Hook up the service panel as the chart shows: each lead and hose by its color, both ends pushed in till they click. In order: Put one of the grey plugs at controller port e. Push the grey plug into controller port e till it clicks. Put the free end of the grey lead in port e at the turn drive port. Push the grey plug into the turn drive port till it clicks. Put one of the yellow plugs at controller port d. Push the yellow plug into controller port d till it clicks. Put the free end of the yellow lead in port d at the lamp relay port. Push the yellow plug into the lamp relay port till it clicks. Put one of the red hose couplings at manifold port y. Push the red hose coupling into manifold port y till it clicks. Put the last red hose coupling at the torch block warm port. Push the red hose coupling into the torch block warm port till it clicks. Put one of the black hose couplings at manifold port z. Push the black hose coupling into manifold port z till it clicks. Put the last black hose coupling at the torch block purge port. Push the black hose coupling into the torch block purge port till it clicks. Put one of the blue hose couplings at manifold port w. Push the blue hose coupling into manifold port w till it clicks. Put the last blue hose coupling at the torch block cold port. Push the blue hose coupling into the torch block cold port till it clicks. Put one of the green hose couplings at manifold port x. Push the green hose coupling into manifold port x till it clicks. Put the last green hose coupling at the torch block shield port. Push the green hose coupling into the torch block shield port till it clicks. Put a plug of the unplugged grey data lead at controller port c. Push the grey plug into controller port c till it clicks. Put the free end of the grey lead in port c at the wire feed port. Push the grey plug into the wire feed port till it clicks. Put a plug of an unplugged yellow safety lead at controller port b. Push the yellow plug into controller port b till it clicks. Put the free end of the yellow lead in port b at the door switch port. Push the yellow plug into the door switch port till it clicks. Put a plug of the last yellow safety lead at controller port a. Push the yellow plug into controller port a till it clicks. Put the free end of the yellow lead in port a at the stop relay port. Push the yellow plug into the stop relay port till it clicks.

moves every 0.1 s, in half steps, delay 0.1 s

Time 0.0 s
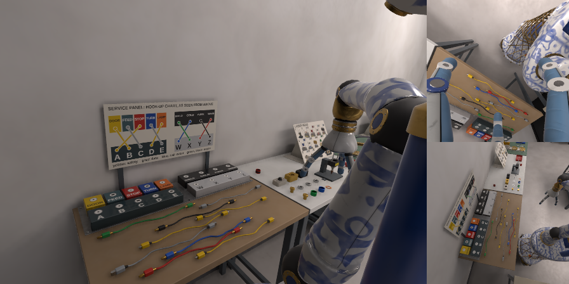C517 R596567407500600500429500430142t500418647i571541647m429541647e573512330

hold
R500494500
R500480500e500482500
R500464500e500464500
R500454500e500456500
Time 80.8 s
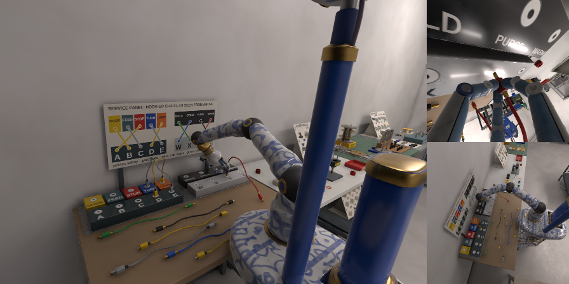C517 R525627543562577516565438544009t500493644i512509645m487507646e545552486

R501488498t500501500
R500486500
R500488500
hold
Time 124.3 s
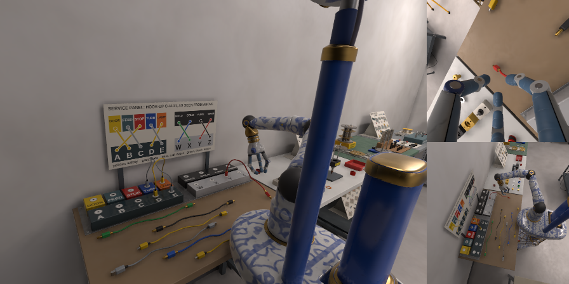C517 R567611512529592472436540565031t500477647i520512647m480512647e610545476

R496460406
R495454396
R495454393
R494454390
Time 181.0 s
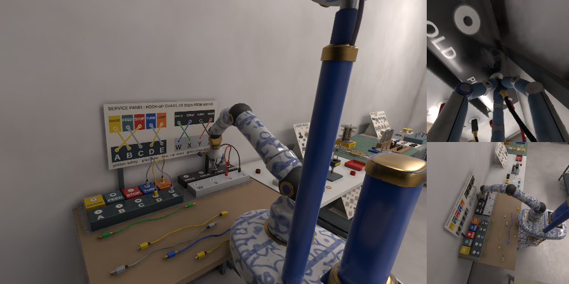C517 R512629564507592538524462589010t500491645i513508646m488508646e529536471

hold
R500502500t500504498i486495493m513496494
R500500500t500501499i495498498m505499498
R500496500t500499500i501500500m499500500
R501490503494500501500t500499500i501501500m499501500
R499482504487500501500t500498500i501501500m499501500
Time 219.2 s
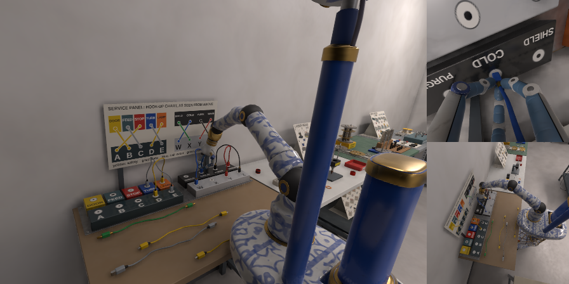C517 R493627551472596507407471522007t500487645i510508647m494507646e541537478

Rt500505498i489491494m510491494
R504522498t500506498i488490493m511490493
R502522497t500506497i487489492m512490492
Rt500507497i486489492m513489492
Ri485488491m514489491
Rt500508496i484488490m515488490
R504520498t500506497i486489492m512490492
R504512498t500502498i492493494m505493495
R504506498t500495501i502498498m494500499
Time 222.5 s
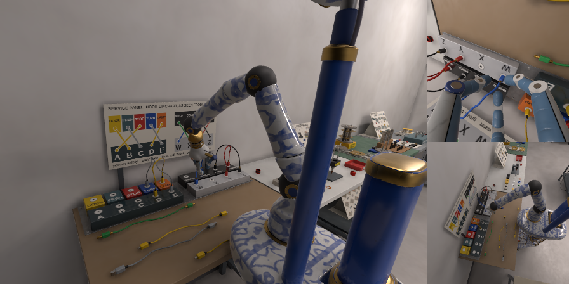C517 R491607490524587544415540467027t500478646i519511646m482511646e528505428

R427578415511472447500
R431578420510474449500
R442574435507476454500
R459566453505480460500
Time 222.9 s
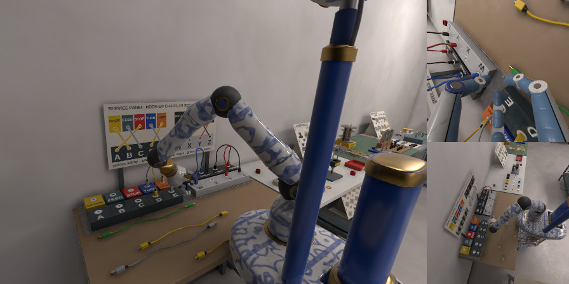C517 R476623473543569558444571457027t500478646i519511646m482511646e503526422

R481550475503488473500
R492534490503492485500
R498514499
hold
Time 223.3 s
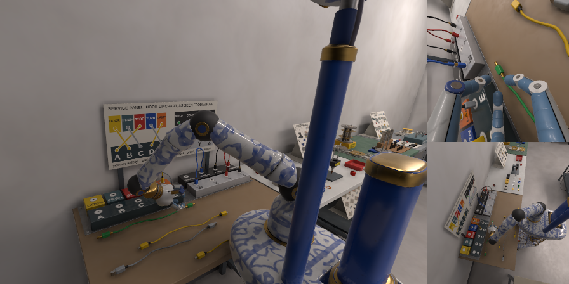C517 R472632468550559563462581455027t500478646i519511646m482511646e496537420

R502500501500500500500
hold
R502500501
R506504506
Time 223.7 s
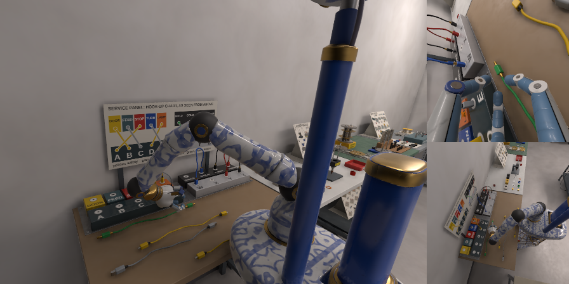C517 R472632468550559563462581455027t500478646i519511646m482511646e496537420

R511510517
R516518527498498499500
R521524533498496499500
R523526534
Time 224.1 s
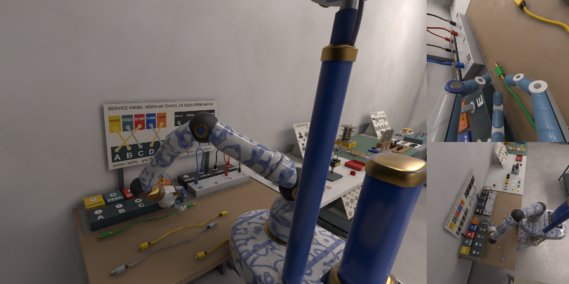C517 R474635473550559563463581454027t500478646i519511646m482511646e496538423

R521526531500498500500
R516522523
R513516516
R509512511
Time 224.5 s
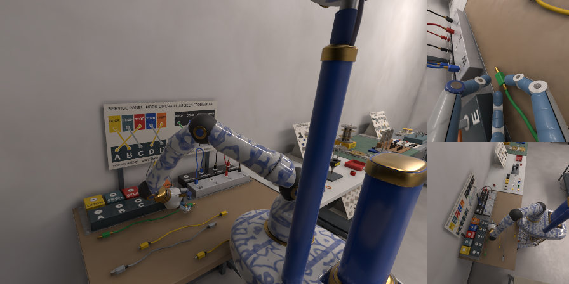C517 R479641479549559564464581453027t500478646i519511646m482511646e495540425

R504508508
hold
R502502501
Rm499501501
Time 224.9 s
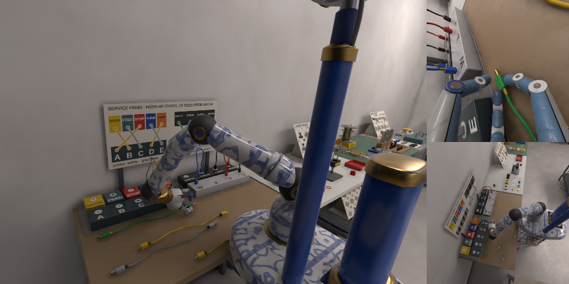C517 R479642480549559564464581453026t500478646i518509646m482510646e495540426

Ri500502501
Rt500503500i498500501m502500501
Rt500505500i496499500m504499500
R502504501i495499500m504498500
Rt500505500i495498500m505498500
R500502500t500505500i496499500m504499500
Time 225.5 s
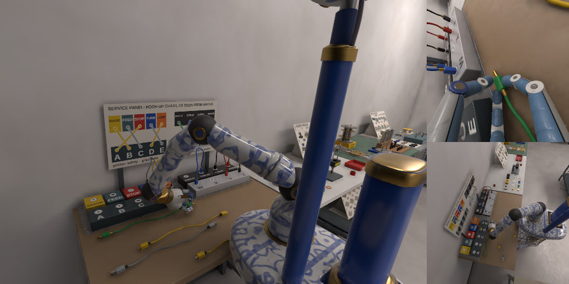C517 R480642480549559564464581453017t500484646i515507646m485507647e495541426

R500502500t500505500i500502500m500502500
Rt500505500
Rt500505500
R500502500t500505500
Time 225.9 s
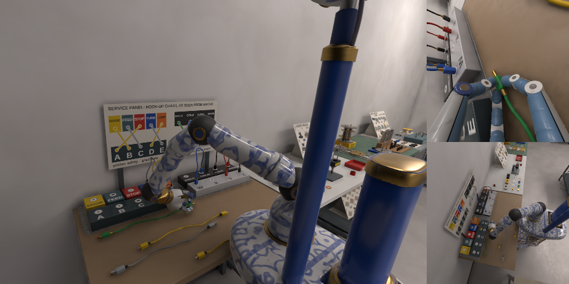C517 R480643480549559564464581453012t500490647i515506646m485507646e495541426

Rt500501499i497500499m503500499
Rt500505496i491497496m509497496
Rt500509494i486494493m514494493
Rt500510495i486494493m514494493
R500498500
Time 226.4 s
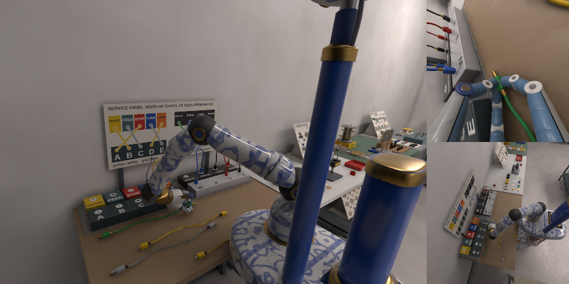C517 R480643480549559564464581453009t500491645i513505645m487505645e495541426

R498490499499500502500
R501478498498500506500
R512462501496500509500i486494493
R526450508497502512500
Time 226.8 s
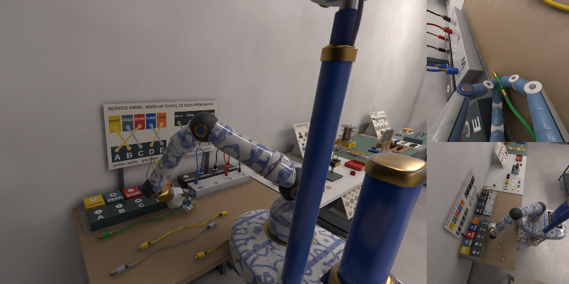C517 R480638480547562563461579452008t500493645i513506646m487506645e498535426

R555446518494502516500
R584450529492502519500
R605454537491504521500
R616456542491504521500
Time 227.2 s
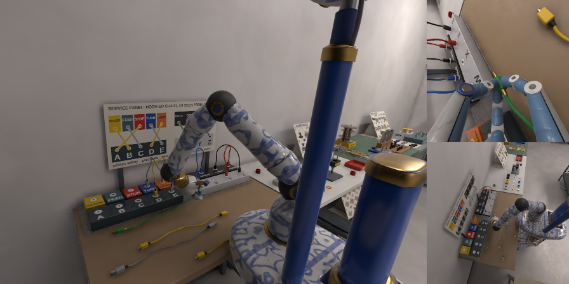C517 R497628485538571560450570449008t500493645i514506646m487506645e513516428

R620456544491504521500
R623456543490504522500t500507496i485494492m513494493
R621456542490506522500
R617458544491506521500
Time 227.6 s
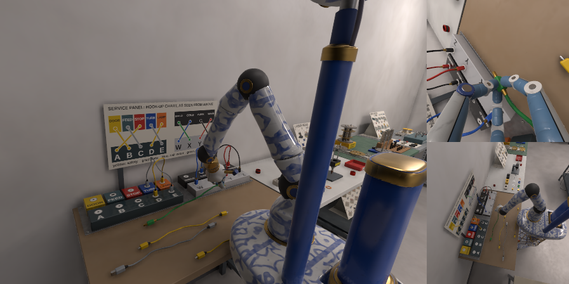C517 R523619495527580553437556446008t500493645i514506646m487506645e537501429

R609460546490504522500
R593466545488506526500
R550476548483508532500
R506486557479510539500
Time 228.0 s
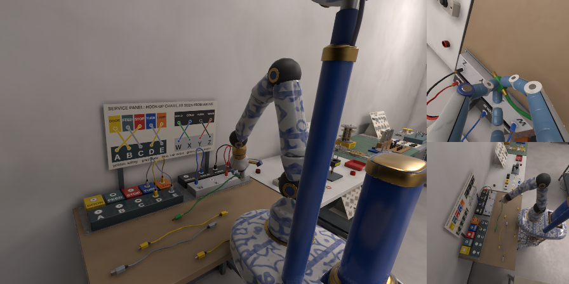C517 R542612504511589544425537445008t500493645i514506646m487507645e556495428

R468496563476510544500i484495492
R441506559472510549500
R424510560469512554500
R417510563465512556500
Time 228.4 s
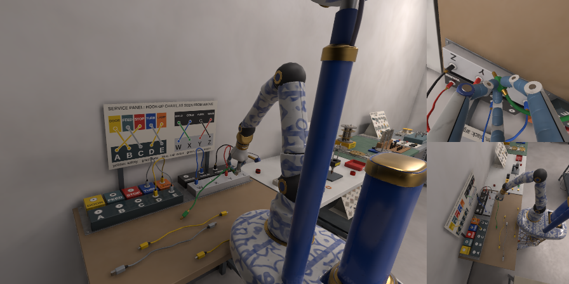C517 R531613517482595526414498449008t500493645i513506646m487507645e563499444

R416514562462512557500
R421518558463510555500
R432526544467508545500e532576593
R450536529476506532500t500506497i483495491
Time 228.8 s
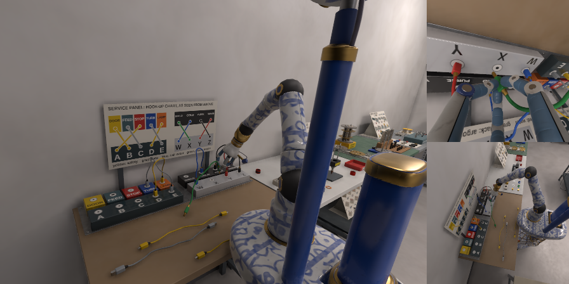C517 R514617529450586505419455463008t500493645i513506646m487507645e572514466

R466536511486502522500
R482530502492500512500
R491518496497500505500
hold
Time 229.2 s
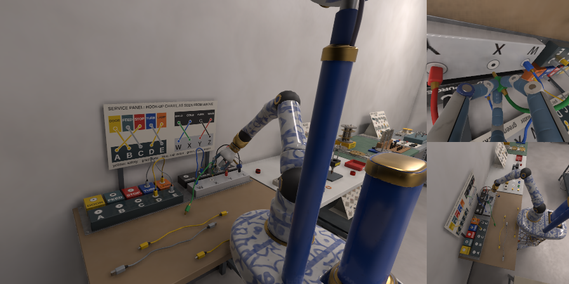C517 R510623531442581500423445467008t500493645i513506646m487506645e574522473

hold
hold
hold
hold
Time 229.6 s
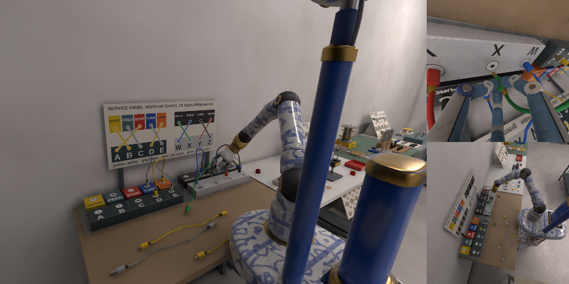C517 R509623530441581500423445467008t500493645i513506646m487506645e574522473

hold
R498500499
hold
hold
R502510501488500499500
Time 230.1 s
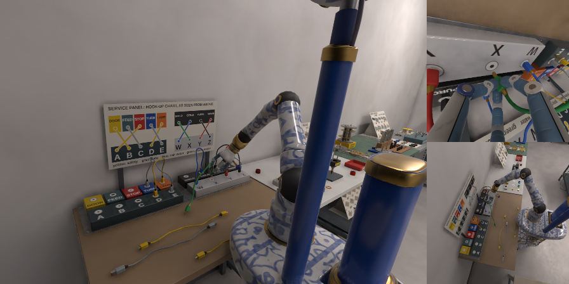C517 R509623530441581500423445467008t500493645i513506646m487506645e574522473

R502518501479500498500t500505498i483496491m514494493
R501518503485500497500
R500514500
R501512498
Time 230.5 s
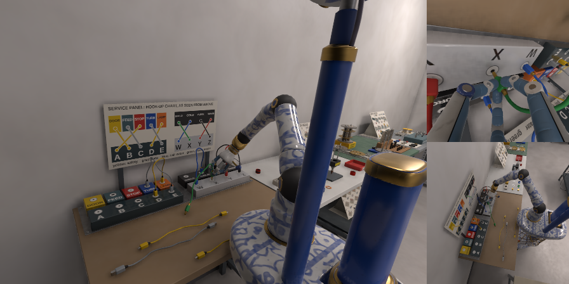C517 R509626530443581491423443473008t500493645i513506646m487506645e572526477

R500512500
R500510500i482495490
R498512499
R498510499i483495491
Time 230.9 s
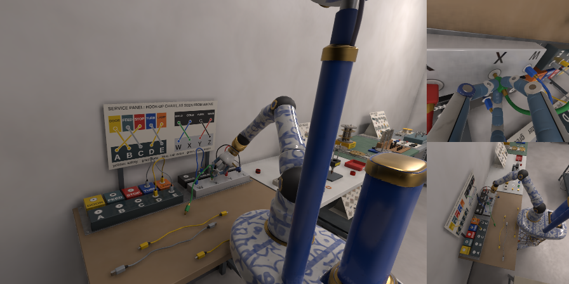C517 R510628530442581492423443473008t500494645i513507646m487507645e572527478

hold
hold
hold
hold
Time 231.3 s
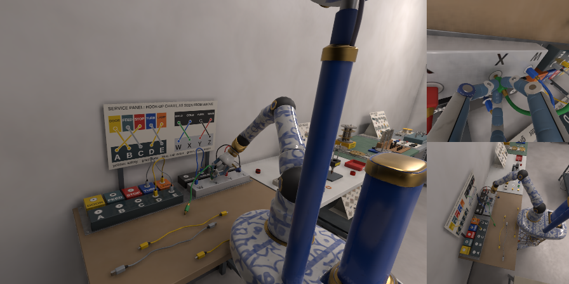C517 R509629530443581492423443473008t500494645i513507646m487506646e572528478

hold
hold
hold
hold
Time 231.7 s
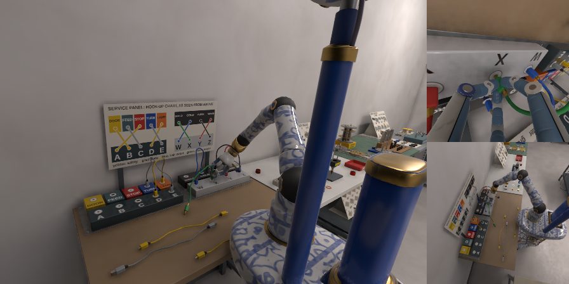C517 R509629530443581492423443473008t500494645i513507646m487506646e572527478

hold
Rt501503498m515495492
Ri484494491
Rt500502499i492497496m507498497
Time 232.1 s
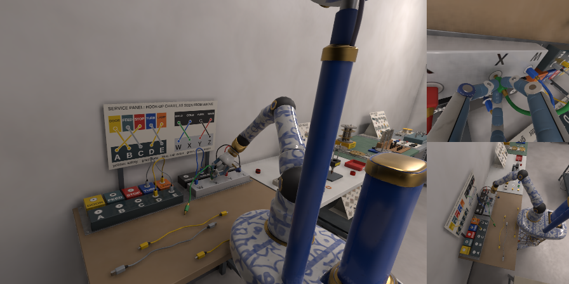C517 R509629530443581492423443473008t500493645i513507646m487506646e572527478

R500500500t500501500i500501500m500500501
R498496499500498493500t500499500i501501500m499500500
R497490498501496481500t500498500i501501500m499501500
R492484497501496474500t500497500i501501499m498501499
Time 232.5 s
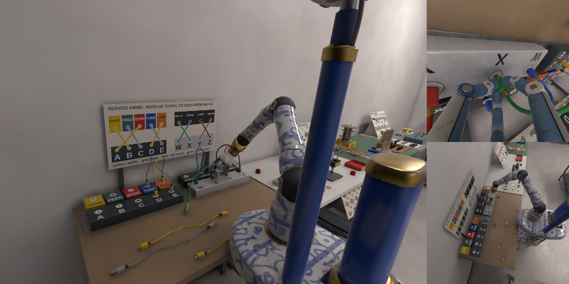C517 R510629530444583491422444473010t500493645i515508646m486507646e571527478

R491482499503496471500t500496500i502502499m497502499
R491484499502496468500t500491501i504503500m496503500
R488484499501496467500t500492501i503502501m498502501
R489488498501496474500t500494501i501500501m500501501
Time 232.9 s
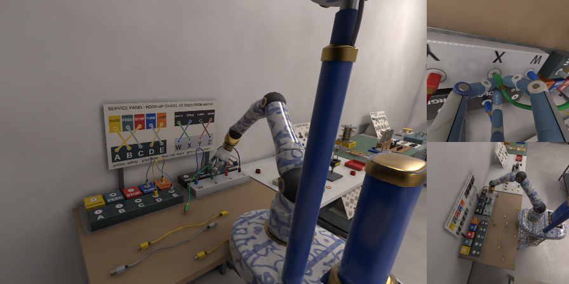C517 R508625530466594490412465470021t500485646i518510646m482509646e555523473

R496494499i498499501
Ri498499500
Rt500499500
hold
